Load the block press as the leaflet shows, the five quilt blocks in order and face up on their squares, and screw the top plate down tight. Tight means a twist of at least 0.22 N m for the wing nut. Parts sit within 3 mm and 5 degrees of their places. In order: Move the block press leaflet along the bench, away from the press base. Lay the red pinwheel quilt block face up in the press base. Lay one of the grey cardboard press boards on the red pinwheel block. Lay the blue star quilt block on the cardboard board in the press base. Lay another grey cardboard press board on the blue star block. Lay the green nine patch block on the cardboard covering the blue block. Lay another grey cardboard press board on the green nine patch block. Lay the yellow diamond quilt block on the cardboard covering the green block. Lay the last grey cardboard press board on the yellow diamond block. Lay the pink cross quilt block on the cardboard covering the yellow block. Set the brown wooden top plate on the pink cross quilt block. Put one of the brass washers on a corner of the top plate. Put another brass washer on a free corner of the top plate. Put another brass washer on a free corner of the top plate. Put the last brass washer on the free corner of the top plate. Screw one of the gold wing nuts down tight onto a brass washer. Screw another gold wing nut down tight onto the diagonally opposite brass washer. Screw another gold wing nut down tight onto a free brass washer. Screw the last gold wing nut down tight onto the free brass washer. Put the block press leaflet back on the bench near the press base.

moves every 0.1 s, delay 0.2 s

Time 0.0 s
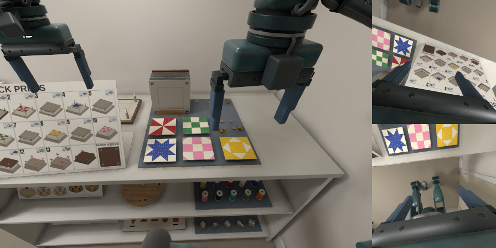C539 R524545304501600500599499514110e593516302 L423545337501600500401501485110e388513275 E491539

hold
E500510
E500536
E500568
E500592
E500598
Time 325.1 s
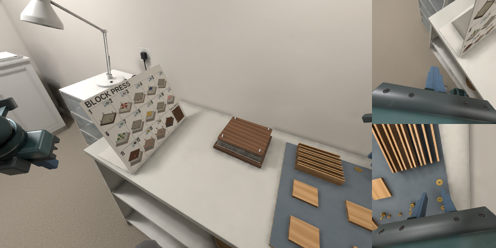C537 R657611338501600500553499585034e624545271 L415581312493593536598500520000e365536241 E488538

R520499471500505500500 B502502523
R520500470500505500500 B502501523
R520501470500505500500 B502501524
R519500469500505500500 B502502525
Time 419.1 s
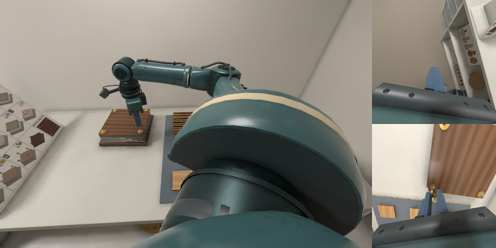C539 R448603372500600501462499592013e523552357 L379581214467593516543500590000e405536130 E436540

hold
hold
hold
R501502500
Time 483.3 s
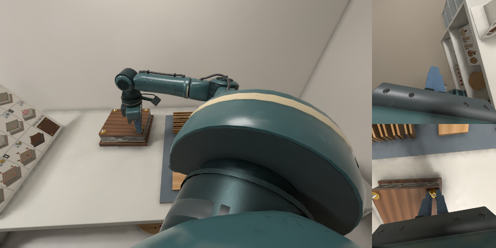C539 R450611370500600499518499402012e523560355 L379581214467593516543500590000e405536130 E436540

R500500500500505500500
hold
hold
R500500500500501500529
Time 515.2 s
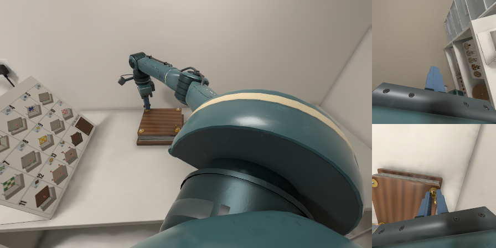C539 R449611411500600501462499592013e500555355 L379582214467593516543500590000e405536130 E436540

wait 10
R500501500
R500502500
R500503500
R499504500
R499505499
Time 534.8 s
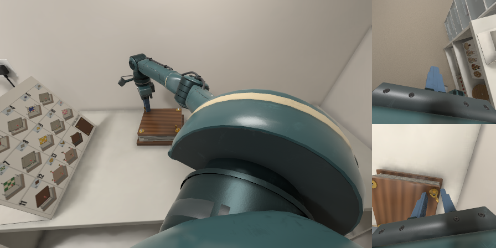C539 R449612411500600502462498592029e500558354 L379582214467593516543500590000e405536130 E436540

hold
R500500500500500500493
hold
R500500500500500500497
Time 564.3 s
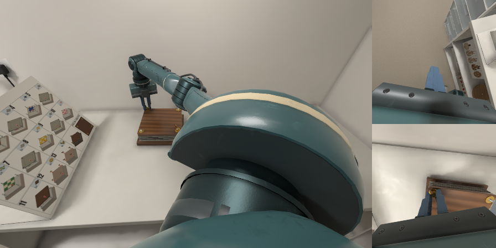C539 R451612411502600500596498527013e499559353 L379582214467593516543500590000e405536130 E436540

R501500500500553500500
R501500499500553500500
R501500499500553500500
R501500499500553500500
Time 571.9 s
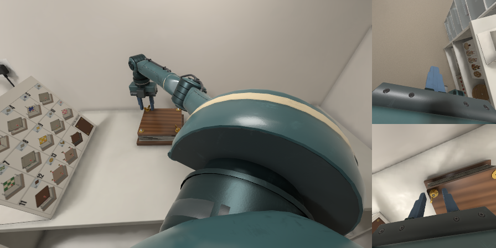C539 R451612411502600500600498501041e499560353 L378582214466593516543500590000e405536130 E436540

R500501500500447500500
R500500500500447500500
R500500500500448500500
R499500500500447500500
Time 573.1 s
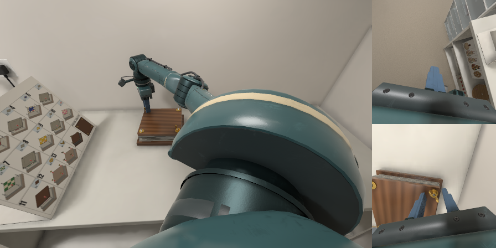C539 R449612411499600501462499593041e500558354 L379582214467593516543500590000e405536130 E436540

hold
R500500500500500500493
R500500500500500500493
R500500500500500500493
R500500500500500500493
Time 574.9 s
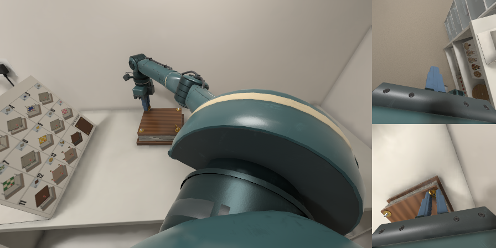C539 R450612412500600501531499595013e500558354 L379582214467593516543500590000e405536130 E436540

R501500500500553500500
R501500500500553500500
R501500500500553500500
R501500500500553500500
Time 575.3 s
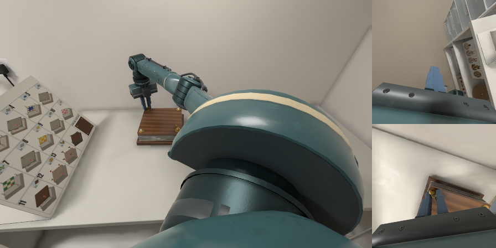C539 R451612412501600501589498545013e499559354 L379582214467593516543500590000e405536130 E436540

R501500500500553500500e500499500
R501500499500553500500
R501500499500553500500
R501500499500553500500
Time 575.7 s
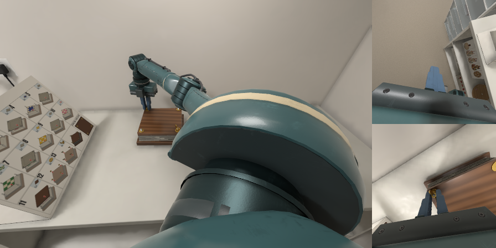C539 R451612411501600499595499469013e498559353 L379582214467593516543500590000e405536130 E436540

R501500499500553500500
R500500499499542500500
R500500499499521500500
hold
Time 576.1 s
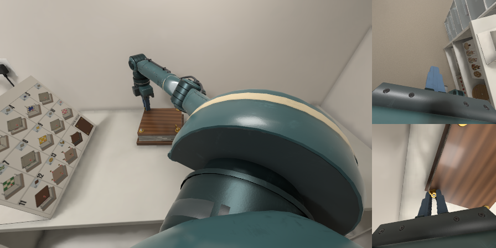C539 R451612410500600499547499412013e498560353 L379582214467593516543500590000e405536130 E436540

hold
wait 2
R501500499500499500528
hold
hold
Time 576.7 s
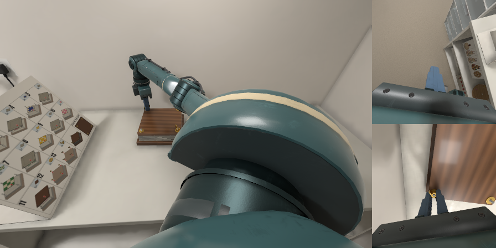C539 R451612410500600499537499407013e497560353 L379582214467593516543500590000e405536130 E436540

hold
R499500500
hold
R500500500500488500500
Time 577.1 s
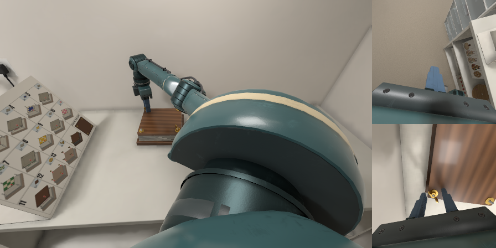C539 R451612410500600499538499408041e498561353 L379582214467593516543500590000e405536130 E436540

R500500500500468500500
R500499500500453500500
R500499500500448500500
R501500500500447500500
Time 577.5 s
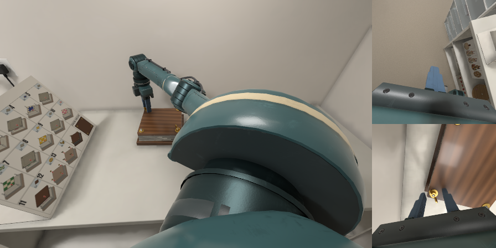C539 R451612410501600499557499418041e498561353 L379582214467593516543500590000e405536130 E436540

R500500500500447500500
R500500500500447500500e502495502
R499500501500447500500
R500500501500448500500
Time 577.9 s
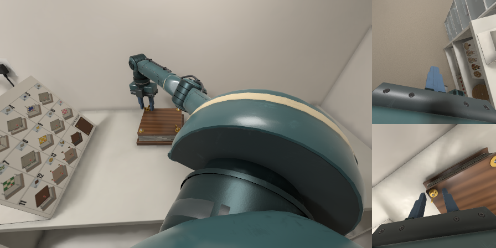C539 R451612411501600499598499482041e499560353 L378582214467593516543500590000e405536130 E436540

R499501500500447500500
R500500500500447500500
R500500500500447500500
R501500500500447500500
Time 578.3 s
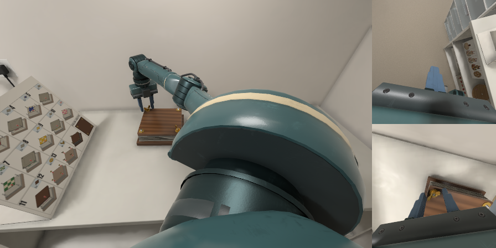C539 R450612412501600501582499557041e499559354 L379582214467593516543500590000e405536130 E436540

R500500500500448500500
R500500500500448500500
R500500500500447500500
R500500500501459500500
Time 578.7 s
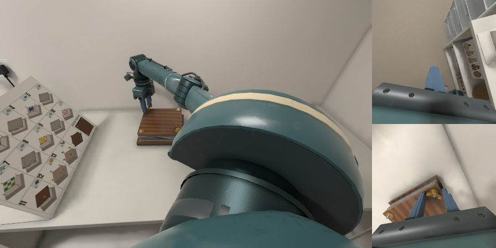C539 R450612412500600501518499598041e500558354 L379582214467593516543500590000e405536130 E436540

R500500500501479500500
R500500500
hold
hold
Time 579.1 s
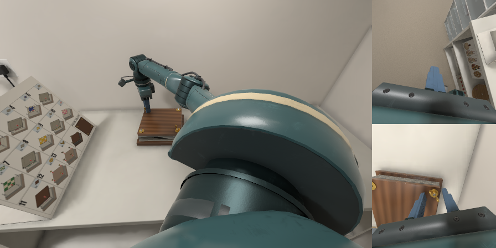C539 R449612411500600502462498592041e501558354 L378582214467593516543500590000e405536130 E436540

hold
R500500500500500500460
hold
hold
hold
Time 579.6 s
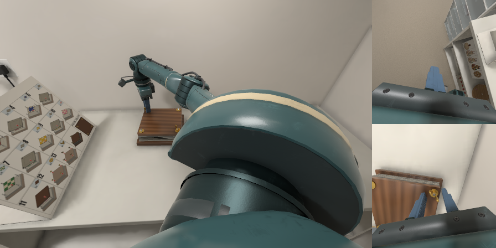C539 R449612411500600502462498592035e501558354 L379582214467593516543500590000e405536130 E436540

hold
hold
hold
hold
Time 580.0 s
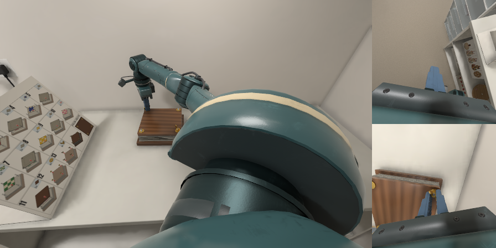C539 R449612411500600502462498592012e501558354 L379582214467593516543500590000e405536130 E436540

R500500499499507500500e501497501
R500500499499517500500
R500500500500525500500
R500500500500527500500
R500500500500523500500
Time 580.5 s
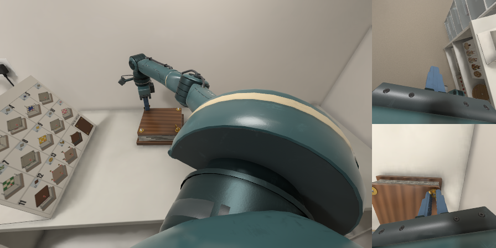C539 R449612411500600502477498597012e501557354 L379581214467593516543500590000e405536130 E436540

R500500500500516500500
R500500500500511500500
R500500500500510500500
R500500500500510500500
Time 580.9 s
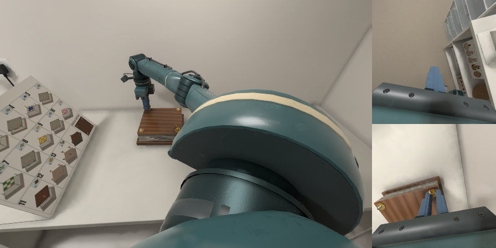C539 R449612412501600502505498600012e500557354 L378581214467593516543500590000e405536130 E436540

R500500500500510500500
R500500500500509500500
R500500500500509500500
R500500500500509500500
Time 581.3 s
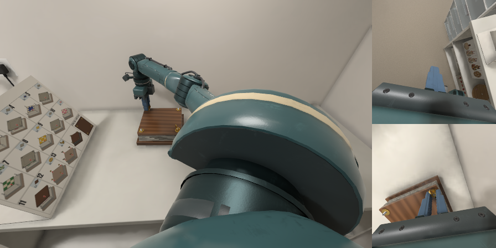C539 R450612412501600501519498598012e500558354 L379581214467593516543500590000e405536130 E436540

R500500500500510500500
R500500500500510500500
R500500500500510500500
R500500500500510500500
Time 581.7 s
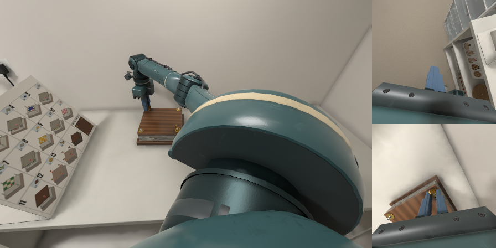C539 R450612412501600501532498595012e500558354 L379581214467593516543500590000e405536130 E436540

R500500500500509500500
R500500500500509500500
R500500500500510500500
R500500500500510500500
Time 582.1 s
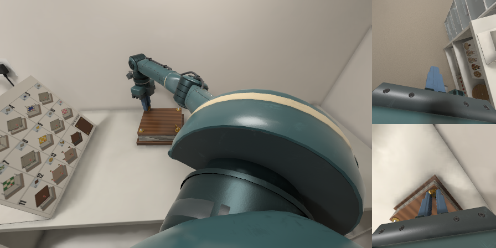C539 R450612412501600501544499590012e500558354 L379581214467593516543500590000e405536130 E436540

R500500500501510500500
R500500500501508500500
R500500500500506500500
R500500501500505500500
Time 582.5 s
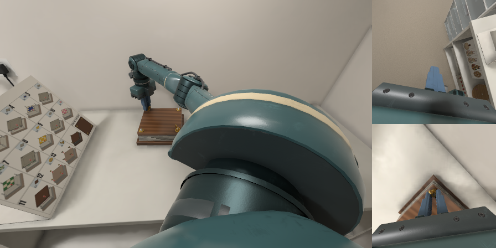C539 R450612412501600501556498583012e500558354 L379581214467593516543500590000e405536130 E436540

R500500501500504500500
R500500501500504500500
R500500500500504500500
R500500500500504500500
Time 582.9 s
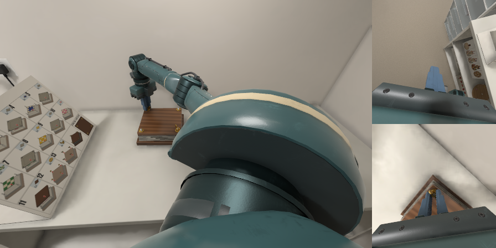C539 R450612412501600501560499580012e499558354 L379581214467593516543500590000e405536130 E436540

R500500500500504500500
R500500500500504500500
R500500500500504500500
R500500500500504500500
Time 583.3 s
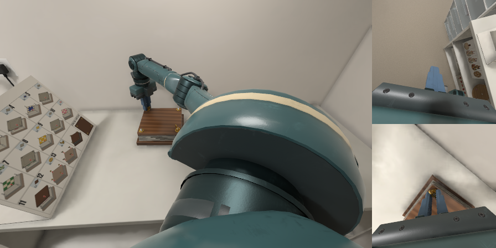C539 R450612412501600501564499577012e499558354 L379581214467593516543500590000e405536130 E436540

R500500500500504500500
R500500500500505500500
R500500500501508500500
R500500500501510500500
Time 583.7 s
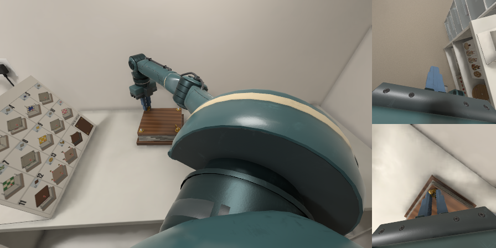C539 R450612412501600501567499574012e499558354 L379581214467593516543500590000e405536130 E436540

R500500500500510500500
R500500500500510500500
R500500500500511500500
R500501500500511500500
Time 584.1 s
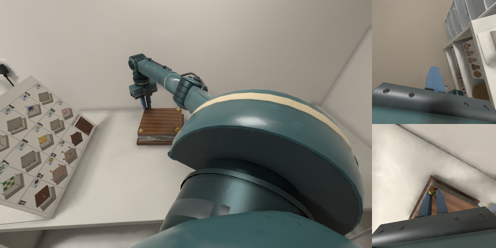C539 R450612412501600501576499565012e500559354 L379581214467593516543500590000e405536130 E436540

R500501500500510500500
R500500500500510500500
R500500500500510500500
R500500500500510500500
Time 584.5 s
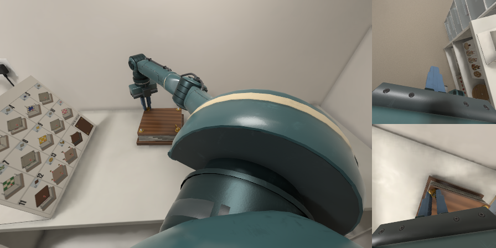C539 R451612412501600500585499553012e499559354 L379581214467593516543500590000e405536130 E436540

R500500500500510500500
R500500500500511500500
R501500500500511500500
R500500500500497500500
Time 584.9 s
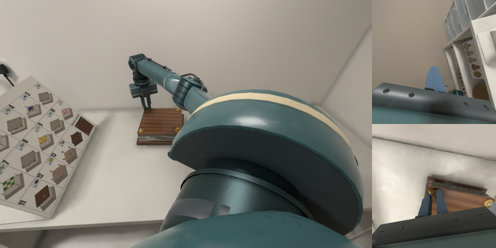C539 R451612411501600500591499541012e499559354 L379581214467593516543500590000e405536130 E436540

hold
hold
hold
hold
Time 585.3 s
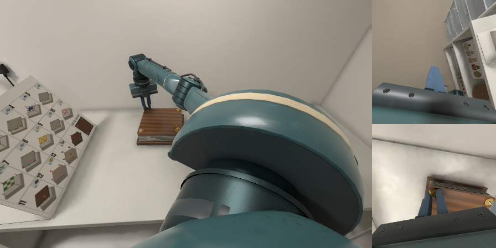C539 R451612411501600500591499541012e499559354 L379581214467593516543500590000e405536130 E436540

R500500500500499500516
hold
hold
hold
hold
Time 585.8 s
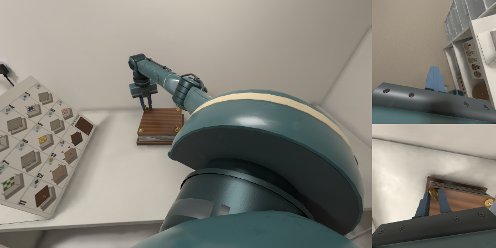C539 R451612411501600500591499542026e499559353 L379581214467593516543500590000e405536130 E436540

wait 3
R500497500500501500500
R500493500500501500483
R501488500
R504484499
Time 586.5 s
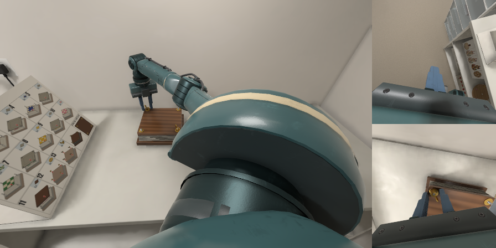C539 R451611411501600500591499541028e499559354 L379581214467593516543500590000e405536130 E436540

R511483497
R518485493
R527489489500499500500
R535493486500498500500
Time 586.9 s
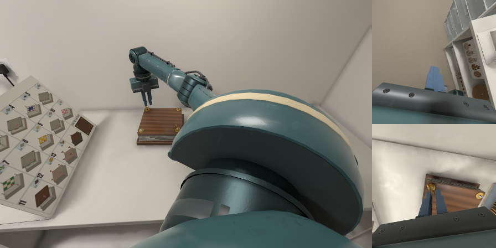C539 R454604411501600500591499541011e503558355 L379581214467593516543500590000e405536130 E436540

R542497484500496500500
R546499482499495500500
R548501481499493500500
R547502481499492500500
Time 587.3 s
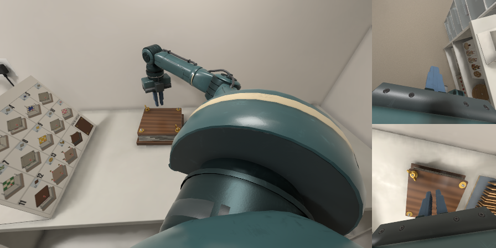C539 R469602404501600501589498545011e523558356 L379581214467593516543500590000e405536130 E436540

R546501482499492500500
R546500482499492500500e534429484
R545500482499493500500
R544501483499493501500
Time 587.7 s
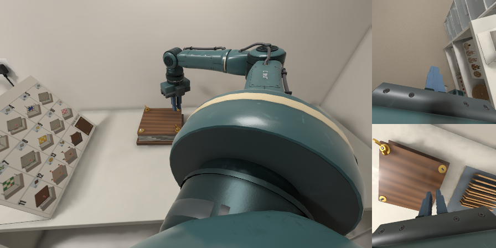C539 R489602396502600501583498555011e546538352 L378581214467593516543500590000e405536130 E436540

R545502483499493500500
R546501483500493500500
R547500483500492500500
R548501483500492500500
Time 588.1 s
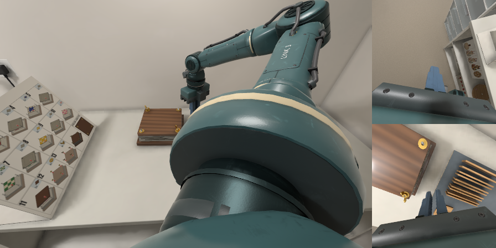C539 R508603389501600501577499564011e556516343 L379582214467593516543500590000e405536130 E436540

R549502482500492500500
R549502481499492500500
R549502481499493499500
R548502482500493499500
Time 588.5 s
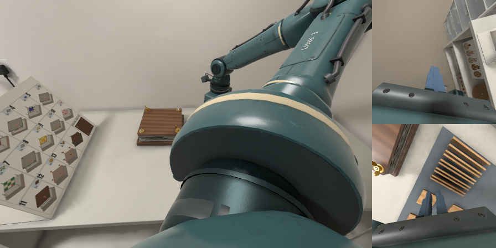C539 R529604381501600501569499573011e564506332 L379582214467593516543500590000e405536130 E436540

R544502483500492500500
R543501483500493500500
R544501483499493500500
R546501483499492499500
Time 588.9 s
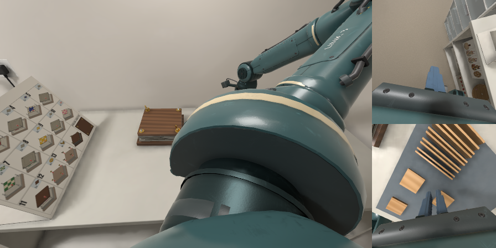C539 R549605374500600501560499580011e572502320 L378582214467593516543500590000e405536130 E436540

R547502483500492499500
R547503483500493500500
R544504484500494500500
R540506485500495500500
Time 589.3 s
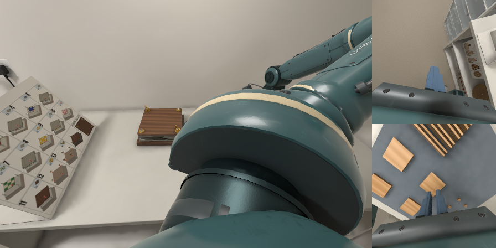C539 R569606366501600501551499586011e579502309 L379582214467593516543500590000e405536130 E436540

R536509487e504503491
R533511488e498498500
R527510490e497498504
R522509492500500499500e498499503
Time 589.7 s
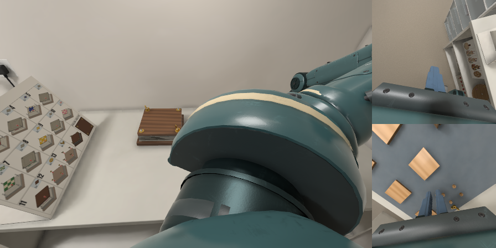C539 R585609360500600501546499589011e583505301 L379582214467593516543500590000e405536130 E436540

R516507494e499500503
R510505496
R505502498e499499502
hold
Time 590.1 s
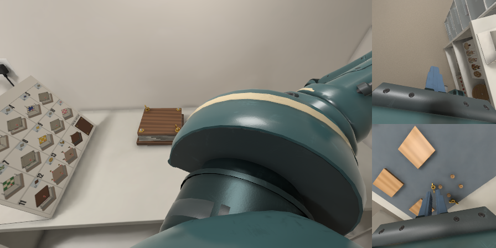C539 R594612356501600501546499589011e583505302 L379581214467593516543500590000e405536130 E436540

hold
hold
R500503499500501500503
R500507498500502500500
R500513497500504500495
